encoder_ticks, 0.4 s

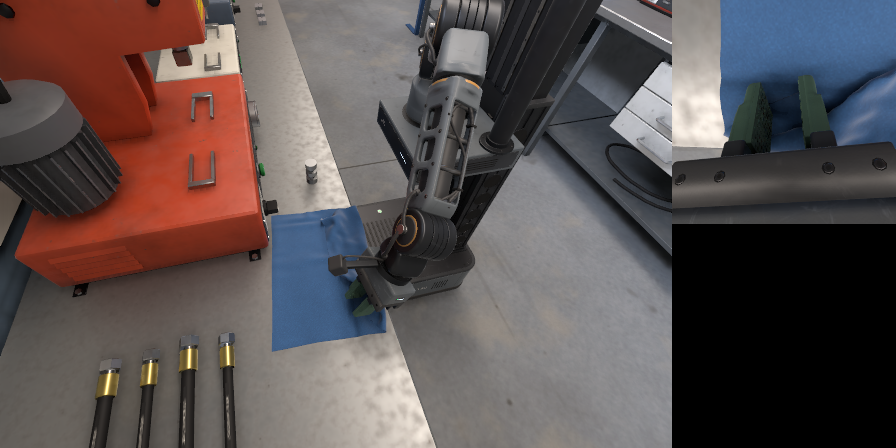R joints -61 52 73 -36 42 -102, 421 511 22, 49 8 -87, 15 -99 0, 26. Torso joints 504. Camera 525 728 578, -15 -58 -80, -97 24 1
1349,2643,2879,1639,2523,884,26,504

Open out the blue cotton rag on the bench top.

1348,2643,2878,1640,2523,884,16,504
